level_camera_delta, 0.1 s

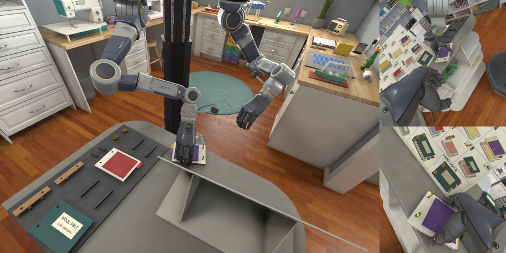R 39 580 455, 0 100 0, -5 0 -100, 96, tips 15 -7 124, 21 104 125, 4 104 125, -13 104 121, -28 99 105. L 282 494 571, 0 100 0, 83 0 56, 41, tips 15 -19 124, 21 -75 125, 4 -74 125, -12 -75 121, -28 -76 109. Base. Camera 597, 5 69 73, 100 -7 0

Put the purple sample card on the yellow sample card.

R500500500500500500486t500505501i500497500m500498500r500499500l500500500 L500500500500500500499t500500500i500500500m500500500l500500501 B500500500
